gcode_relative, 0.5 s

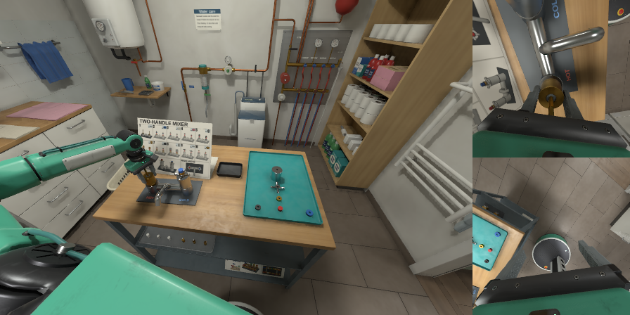R 421 -421 1142, 0 0 -100, -57 -82 0, 110. L 467 594 920, 0 0 -100, -99 15 0, 46. Base. Camera 134 30 1475, 71 26 -65, 35 -94 0

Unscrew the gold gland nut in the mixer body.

T2 G91 G1 X-0.5 Y0.4 Z0.1 A0.0 B0.4 C50.1 S39.3
